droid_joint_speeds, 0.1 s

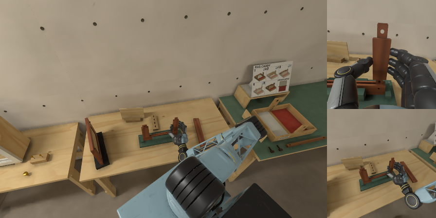R joints 87 103 25 113 -57 -86 45, 533 -355 162, 90 -43 0, -43 -90 1, 38, tips 0 -34 175, 30 28 178, 0 27 178, -30 27 178. Torso joints 849. Camera 4 157 1179, 54 -39 -74, -59 -81 0

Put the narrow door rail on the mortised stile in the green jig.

[0.00, 0.01, 0.00, -0.04, 0.00, 0.02, 0.03, 0.85, 0.000, 0.000, 0.000, 0.000, 0.000, 0.000, 0.000, 0.000, 0.000, 0.000, 0.000, 0.000, 0.000]
